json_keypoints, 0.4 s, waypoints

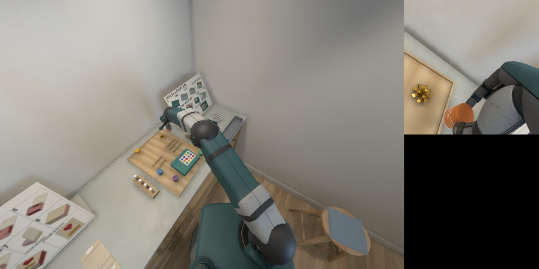R 609 524 110, 8 -7 -99, 63 78 0, 16, tips 15 25 124, 15 67 125, 6 44 65. Base. Head 9 51. Camera 15 185 815, 62 10 -78, 16 -99 0
{"arm": {"points": [599.1, 532.2, 229.4, 597.8, 510.4, 110.0, 620.3, 538.1, 110.1], "thumb": [14.9, 25.0, 124.4], "index": [15.1, 66.8, 125.4], "middle": [6.3, 44.4, 64.9]}, "base": [0.0, 0.0, 0.000], "head": [0.159, 0.890]}

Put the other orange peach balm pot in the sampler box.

{"arm": {"points": [660.4, 439.3, 229.9, 661.9, 423.6, 110.5, 676.8, 437.3, 110.6], "thumb": [15.8, 33.2, 122.5], "index": [16.1, 58.9, 123.7], "middle": [6.3, 44.6, 64.5]}}
